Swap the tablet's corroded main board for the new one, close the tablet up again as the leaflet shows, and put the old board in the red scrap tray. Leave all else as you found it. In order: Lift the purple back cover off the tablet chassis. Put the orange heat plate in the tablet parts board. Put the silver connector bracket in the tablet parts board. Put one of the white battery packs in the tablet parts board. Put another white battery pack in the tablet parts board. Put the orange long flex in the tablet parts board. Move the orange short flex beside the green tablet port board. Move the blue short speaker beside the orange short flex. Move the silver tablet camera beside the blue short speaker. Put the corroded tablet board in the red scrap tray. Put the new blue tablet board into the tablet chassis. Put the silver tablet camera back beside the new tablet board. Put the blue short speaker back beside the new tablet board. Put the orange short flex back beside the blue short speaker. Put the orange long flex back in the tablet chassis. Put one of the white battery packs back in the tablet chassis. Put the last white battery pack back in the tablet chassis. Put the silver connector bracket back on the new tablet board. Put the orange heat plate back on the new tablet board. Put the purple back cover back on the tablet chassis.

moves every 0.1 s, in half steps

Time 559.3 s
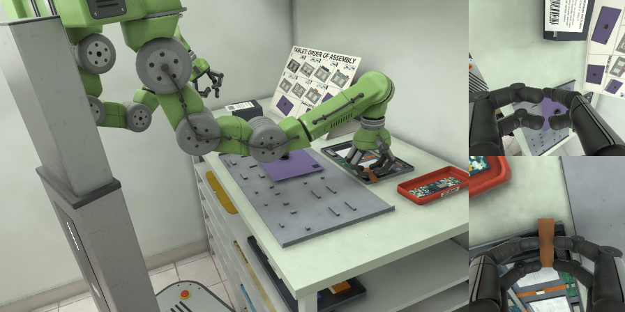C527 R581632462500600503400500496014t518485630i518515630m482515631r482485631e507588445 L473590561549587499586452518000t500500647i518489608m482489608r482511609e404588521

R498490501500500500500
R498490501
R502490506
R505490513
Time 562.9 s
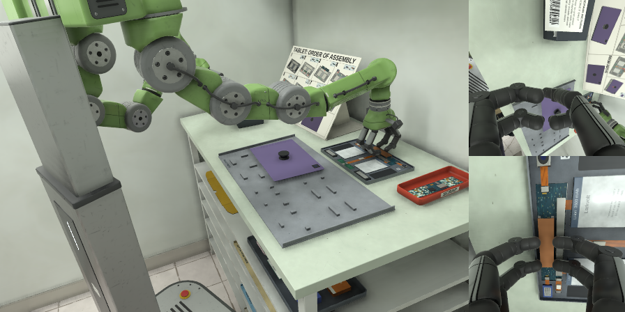C527 R599633494506600503405506470014t518485630i518515630m482515631r482485631e525572462 L472590561549587499586452518000t500500647i518489608m482489608r482511609e404588521

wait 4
R497498497
hold
hold
R497498499499500498500
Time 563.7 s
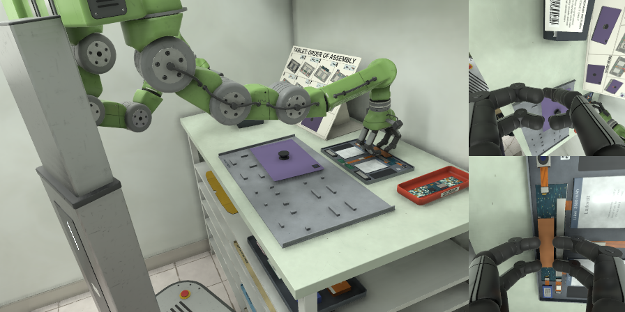C527 R600633494506600503405507470014t518485630i518515630m482515631r482485631e525572462 L472590561549587499586452518000t500500647i518489608m482489608r482511609e404588521

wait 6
R497498499
hold
R497500499
hold
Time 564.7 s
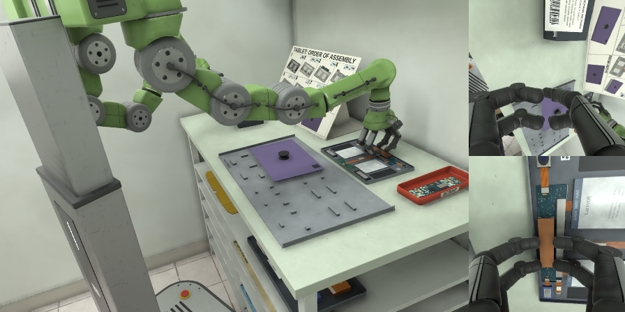C527 R600633494507600502405507470014t518485630i518515630m482515631r482485631e524572462 L472590561549587499586452518000t500500647i518489608m482489608r482511609e404588521

hold
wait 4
R497498499500502500500
hold
R498498501
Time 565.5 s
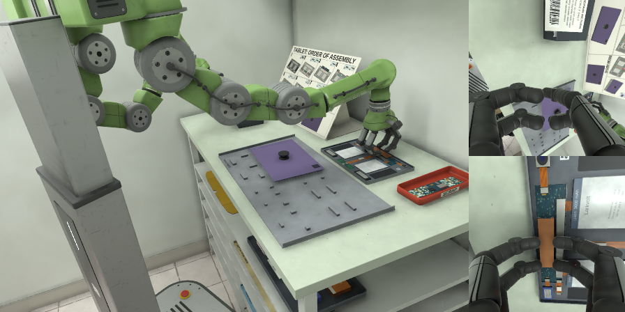C527 R600633494507600502405507470014t518485630i518515630m482515631r482485631e524572462 L472590561549587499586452518000t500500647i518489608m482489608r482511609e404588521

hold
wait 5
R496500499500498500500
hold
hold
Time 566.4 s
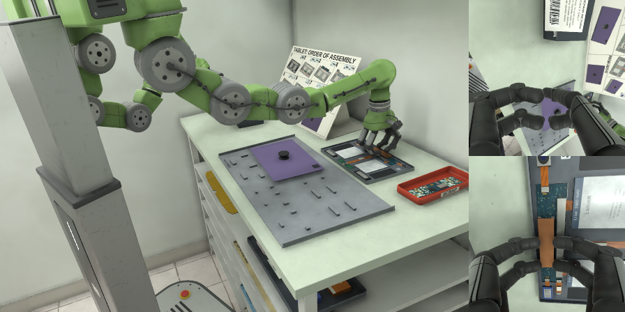C527 R600633494507600502405507470014t518485630i518515630m482515631r482485631e525572462 L472589561549587499586452518000t500500647i518489608m482489608r482511609e404588521

R497500499
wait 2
Rt500502499i500496498m500495497r500505497
R497498499t500501500i500499500m500499500r500501500
Rt500499500i500501500m500501500r500499500
Rt500498500i500502500m500502500r500498500
hold
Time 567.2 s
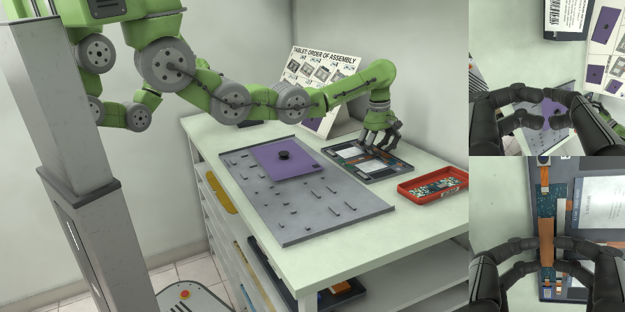C527 R600633494506600502405507470016t518484630i518516630m482516630r482484630e525572462 L472590561549587499586452518000t500500647i518489608m482489608r482511609e404588521

hold
Rt500499500
Rt500499500r500499500
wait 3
Rm500501500
hold
hold
R497496499
R496492499
R496490499
